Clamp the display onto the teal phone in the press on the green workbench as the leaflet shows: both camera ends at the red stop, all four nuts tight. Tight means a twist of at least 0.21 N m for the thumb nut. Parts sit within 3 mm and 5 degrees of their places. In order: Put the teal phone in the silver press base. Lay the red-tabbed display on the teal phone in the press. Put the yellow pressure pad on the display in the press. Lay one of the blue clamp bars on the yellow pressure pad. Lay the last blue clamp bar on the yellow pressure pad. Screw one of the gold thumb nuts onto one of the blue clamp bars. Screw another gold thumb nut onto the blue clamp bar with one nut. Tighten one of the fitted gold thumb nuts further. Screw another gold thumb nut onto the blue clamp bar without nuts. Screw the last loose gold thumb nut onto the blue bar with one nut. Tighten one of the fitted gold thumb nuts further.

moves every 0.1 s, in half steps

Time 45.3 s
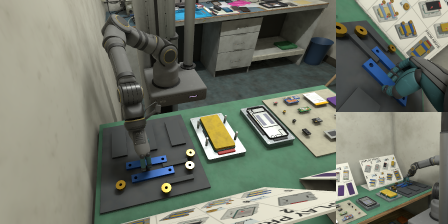C541 R479634340500600500521500402019t513524604i518556605m503556605e451565438

R500480500
R500460500
R502442499
R506430500
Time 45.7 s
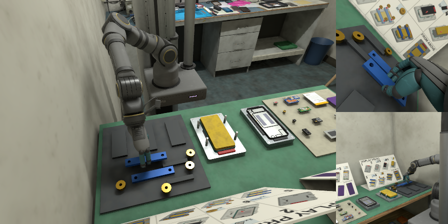C541 R479629340500600500521500402019t513524604i518556605m503556605e451564439

R521432506e507482512
R544438512
R576458522
R603476529
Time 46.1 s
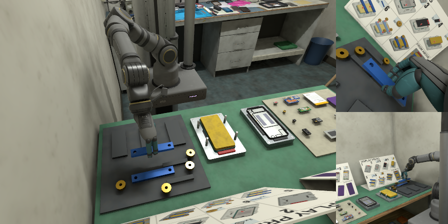C541 R487618342500600500521500402019t513524604i518556605m503556605e454560441

R623492535500498500500
R630498537e558460498
R633500540501498502500e561464495
R633500540e564468493
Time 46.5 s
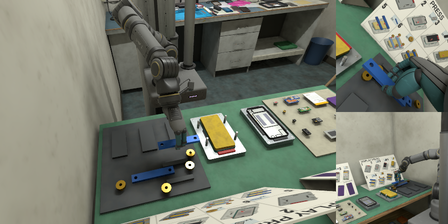C541 R508618348499600500522500402019t513524604i518556605m503556605e463553441

R633500540e569470492
R634498538e569474489
R632498538500498500500e566480486
R625500536e562488484
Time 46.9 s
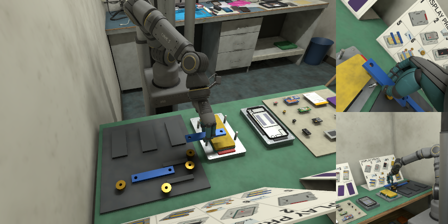C541 R529618354498600500522501402019t513524604i518556605m503556605e474548439

R604506530e551494483
R576512522e540500485
R544514512e524502488
R521514506e512502493
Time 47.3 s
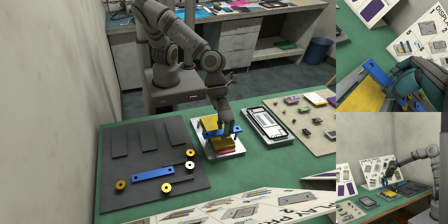C541 R541620358498600500522501403019t513524604i518556605m503556605e481548437

R507510502e503502495
hold
Rt501517495i499489497m501493497
hold
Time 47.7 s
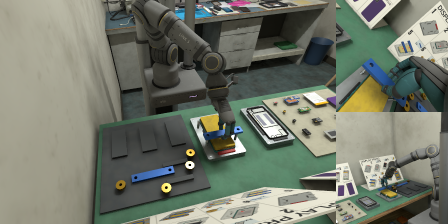C541 R541621358499600500522501403019t513524604i518555605m503556605e482548436

hold
R498500501498498501500
R498500501496498501500
R498502501496498501500
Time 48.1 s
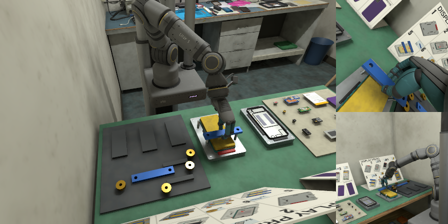C541 R541621358498600499523500403019t513524604i518555605m504555605e482548436

R498504501
R499508498
R499510498
R500512500
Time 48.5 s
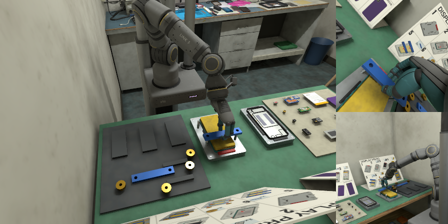C541 R541622358498600498524499403019t513524604i518555605m504555605e482548437

R500512500
R500512500
R499512498
R499514498
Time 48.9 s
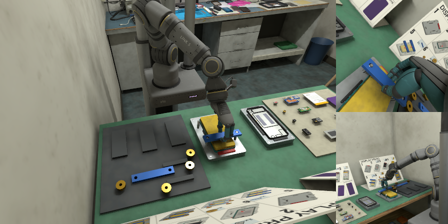C541 R541624358498600498524499403019t513524604i518555605m504555605e482548436

R499514498
R500510500
R500506500
hold
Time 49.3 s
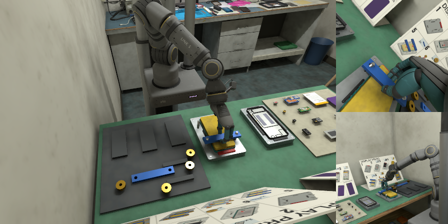C541 R541626358498600498524499403019t513524604i518555605m504555605e483548435

hold
hold
Rt500513496i500492497m500495498
R497496500t500504499i500497499m500498499
Rt500499500i500501500m500501500
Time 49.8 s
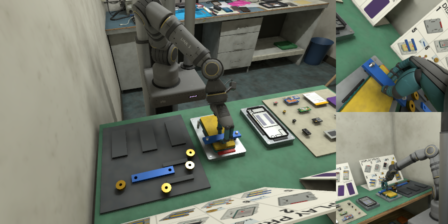C541 R541626358498600498524499403020t513523605i518556605m504556605e483548435

Rt500499500i500501500m500501500
R500498500t500499500i500502500m500502500
Rt500498500i500502500m500503500
Rt500494500i500506500m500506500
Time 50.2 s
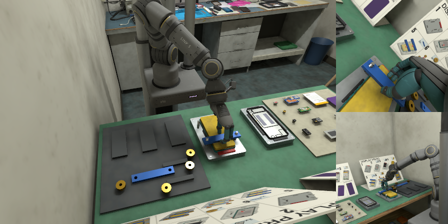C541 R541626358498600498524499403025t513521605i518558605m504558605e483548435

Rt500493500i500506500m500506500
Ri500505500
hold
R499494498m500501500
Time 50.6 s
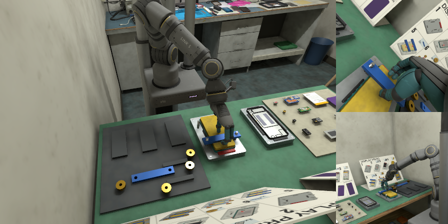C541 R541626358498600498524499403036t513515605i518563605m504563605e483548435

R495476497
R482462491
R452458477e469500513
R422466461i500501500m500501500e454508507
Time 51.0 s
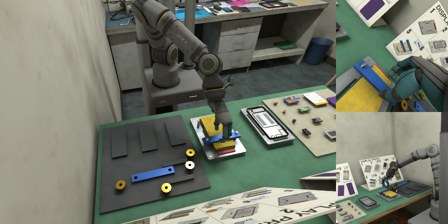C541 R537621356498600498524499403037t513515605i518564605m504564605e481548437

R398478447e443518501
R386488442502500499500t500499500e438524495
R382496440e437532490
R377498438e437536488
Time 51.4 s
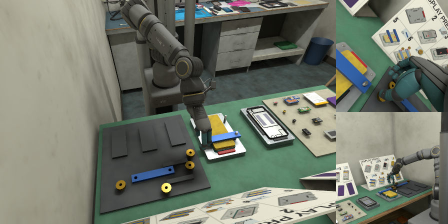C541 R520619347499600499524499403038t513514605i518565605m504565605e472551436

R377500438502502499500e439542486
R377500438i500501500e443546485
R379500440e448550481
R382502440
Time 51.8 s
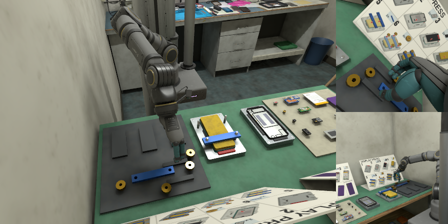C541 R503619339499600500523500403038t513514605i518565605m504565605e462558434

R388510445
R403520453500500500500
R433532467
R463536481
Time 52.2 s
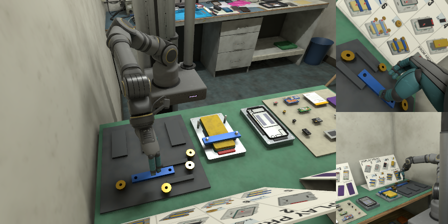C541 R486622330500600500523500403039t513514605i518565605m504565605e457566431

R485528492
hold
hold
hold
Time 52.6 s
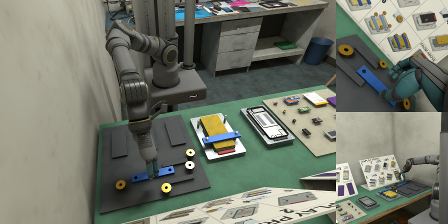C541 R485625330499600500523500403039t513514605i518565605m504565605e456567430

hold
R500514500502502499500
R500528500
R500538500
R500538500
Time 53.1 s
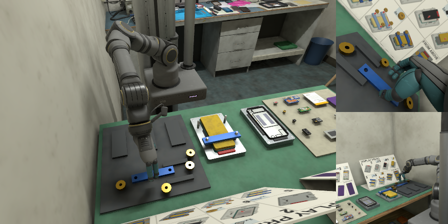C541 R485627330500600500522500403039t513514605i518565605m504565605e456568429

R500534500
R500530500
R500520500
hold
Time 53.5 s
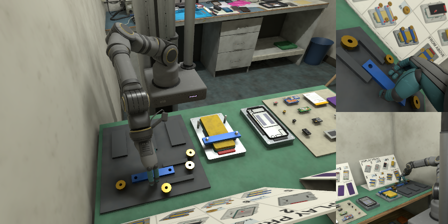C541 R485633330500600500522500403039t513514605i518565605m504565605e456569428

R500504500
Rt500503500i500497500m500497500
Rt500505500i500495500m500495500
Rt500505500
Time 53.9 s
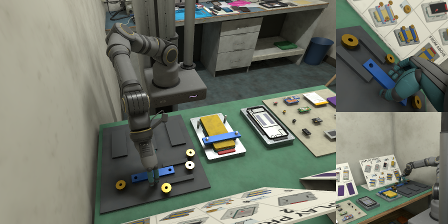C541 R485634330500600500522500403035t513516605i518563605m504563605e456570428

Rt500505500i500495500m500495500
Rt500504500i500495500m500495500
Rt500504500m500495500
Rt500505500i500496500m500495500
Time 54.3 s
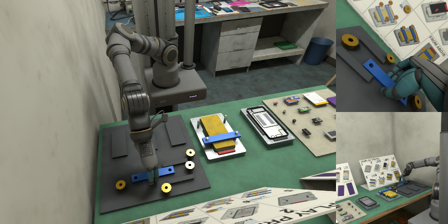C541 R485634330500600500522500403025t513520605i518557605m504557605e456570428

Rt500505500i500495500m500495500
Rt500506500m500499500
Rt500504499i500499500m500498499
Rt500511497i500495498m500497498
R500498500t501517495i499491497m500494498
R500480500t501519494i499489497m500493498e495500504
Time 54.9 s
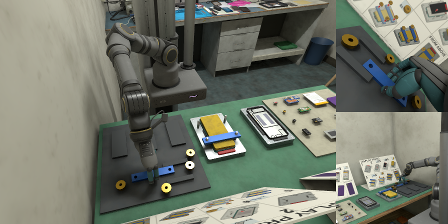C541 R485634330500600501522501403020t513522605i518555605m503555605e456570428

R500458500t502519494i499489497
R500436500m500492497
R505424503
R522430520t501518494i500488496
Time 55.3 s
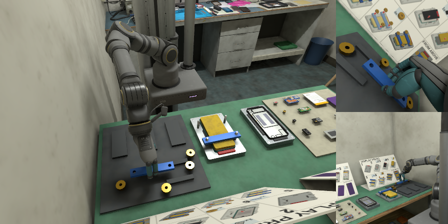C541 R485627330500600500522500402019t513523605i517555605m503555606e456568430

R544442539
R570462564
R590480581e525436552
R601492595e535434557
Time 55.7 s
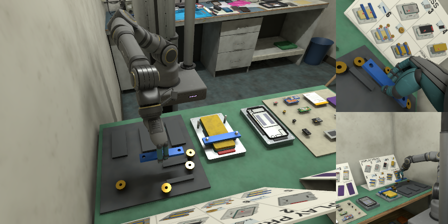C541 R495618338500600500522500403019t513523605i518554605m503554605e459559436

R605498600e543434558
R608500603501500502500e553436557
R609502602e562440555
R608502603e568446555
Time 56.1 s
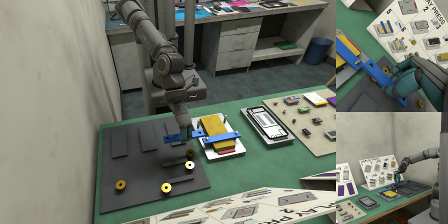C541 R512618354499600499522500402019t513523605i518554605m503554605e467548445

R606502601e570452556
R606502601503502500500e570458556
R602504597e565468550
R584510581
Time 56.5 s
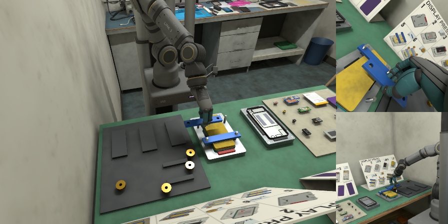C541 R529618370499600500521500402019t513523605i518554605m503554605e478541454

R562516561
R535518536
R517516517
R507510505
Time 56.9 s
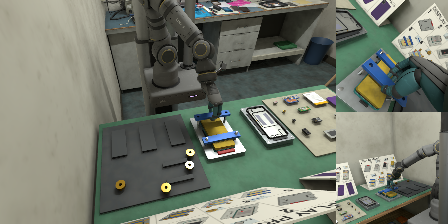C541 R537620378499600500521501402019t513523605i518554605m503554605e484539458

hold
hold
hold
R499500498500496500500
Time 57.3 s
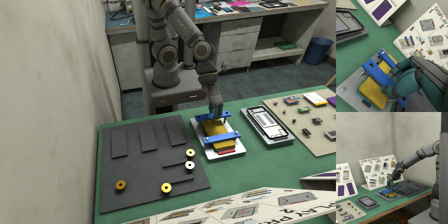C541 R537621378499600501521501402019t513523605i518554605m503554605e485539458

R499500498500494500500
hold
hold
hold
hold
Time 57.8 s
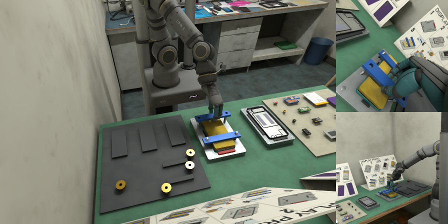C541 R537621378499600500524501403019t513523605i518554605m503554605e484539457

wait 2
R498502501
R498506501t500518494
R500510500
R499512498
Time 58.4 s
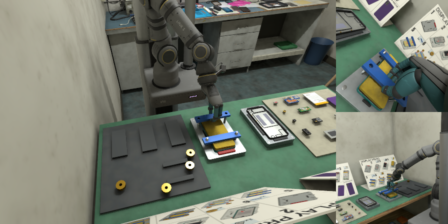C541 R537622378499600500524501403019t512523604i518554605m503555605e484539457

R499512498
R499512498
R499512498
R500512500
